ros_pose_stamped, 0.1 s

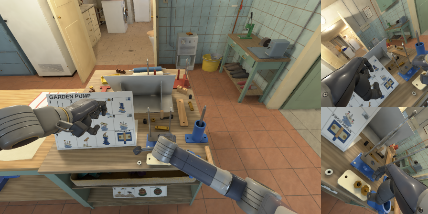R 487 -23 88, 1 -13 -99, 100 3 1, 45, tips 15 17 124, 23 77 126, 6 77 126, -10 41 66, -21 40 59. L 456 204 329, 26 -17 -95, -93 23 -30, 20, tips 17 -23 106, 17 -72 108, 6 -43 74, -10 -40 66, -21 -39 60. Base. Head 0 43. Camera 116 1 717, 73 0 -68, 0 -100 0
right_pose: {position: {x: 0.4872, y: -0.0226, z: 0.0877}, orientation: {x: 0.697, y: 0.714, z: -0.044, w: 0.052}}
right_gripper: {position: 0.0447}
right_thumb: {thumb_x: 0.0154, thumb_y: 0.0172, thumb_z: 0.1244}
right_index: {index_x: 0.0234, index_y: 0.0767, index_z: 0.1258}
right_middle: {middle_x: 0.0060, middle_y: 0.0772, middle_z: 0.1257}
right_ring: {ring_x: -0.0098, ring_y: 0.0406, ring_z: 0.0660}
right_little: {little_x: -0.0213, little_y: 0.0398, little_z: 0.0587}
left_pose: {position: {x: 0.4561, y: 0.2037, z: 0.3291}, orientation: {x: -0.603, y: 0.782, z: -0.150, w: 0.050}}
left_gripper: {position: 0.0198}
left_thumb: {thumb_x: 0.0171, thumb_y: -0.0227, thumb_z: 0.1058}
left_index: {index_x: 0.0168, index_y: -0.0716, index_z: 0.1077}
left_middle: {middle_x: 0.0062, middle_y: -0.0435, middle_z: 0.0743}
left_ring: {ring_x: -0.0100, ring_y: -0.0401, ring_z: 0.0664}
left_little: {little_x: -0.0214, little_y: -0.0391, little_z: 0.0597}
base: {forward: 0.0000, left: 0.0000, turn_left: 0.000}
head: {pan: 0.001, tilt: 0.750}

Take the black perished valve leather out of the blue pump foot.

right_pose: {position: {x: 0.5213, y: -0.0053, z: 0.1051}, orientation: {x: 0.694, y: 0.717, z: -0.032, w: 0.046}}
right_gripper: {position: 0.0574}
right_thumb: {thumb_x: 0.0154, thumb_y: 0.0072, thumb_z: 0.1244}
right_index: {index_x: 0.0234, index_y: 0.0867, index_z: 0.1258}
right_middle: {middle_x: 0.0060, middle_y: 0.0872, middle_z: 0.1257}
right_ring: {ring_x: -0.0098, ring_y: 0.0406, ring_z: 0.0664}
right_little: {little_x: -0.0214, little_y: 0.0388, little_z: 0.0594}
left_pose: {position: {x: 0.4565, y: 0.2041, z: 0.3287}, orientation: {x: -0.603, y: 0.782, z: -0.150, w: 0.050}}
left_gripper: {position: 0.0201}
left_thumb: {thumb_x: 0.0171, thumb_y: -0.0218, thumb_z: 0.1060}
left_index: {index_x: 0.0168, index_y: -0.0714, index_z: 0.1078}
left_middle: {middle_x: 0.0062, middle_y: -0.0435, middle_z: 0.0744}
left_ring: {ring_x: -0.0100, ring_y: -0.0401, ring_z: 0.0665}
left_little: {little_x: -0.0212, little_y: -0.0391, little_z: 0.0597}
base: {forward: 0.0001, left: 0.0000, turn_left: 0.000}
